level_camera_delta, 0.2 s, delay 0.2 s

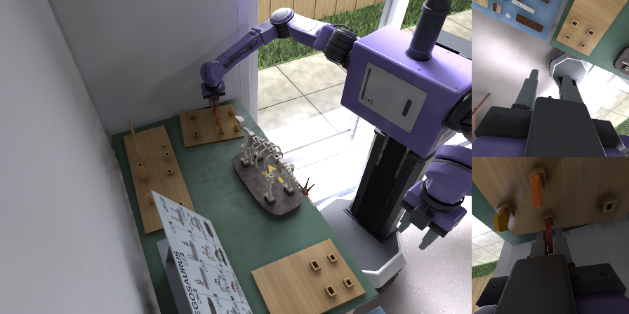R -137 973 1220, -6 95 30, -98 0 -22, 16. L 350 672 381, 0 100 0, -59 0 80, 40. Base. Camera 1822, -3 74 68, 100 4 0

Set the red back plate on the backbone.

R501499500500500500488 L500500500 B500500500
